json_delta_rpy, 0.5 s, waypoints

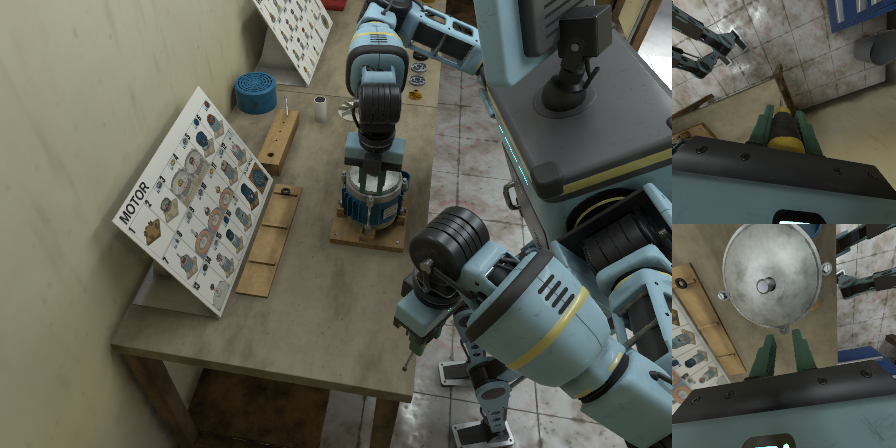R 415 -49 178, 1 -2 -100, -97 26 -2, 24. L 393 351 257, 0 0 -100, 77 64 0, 29. Base. Camera 559 726 927, -6 -67 -74, -100 9 1

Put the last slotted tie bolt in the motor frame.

{"right": {"position": {"x": 3.9, "y": -5.5, "z": 25.0}, "rotation": {"roll": 0.0, "pitch": 0.0, "yaw": -0.5}}, "left": {"position": {"x": -0.1, "y": 0.0, "z": 0.2}, "grip": 0.00}, "base": {"forward": -0.1, "left": -0.1, "turn_left": 0.0}}
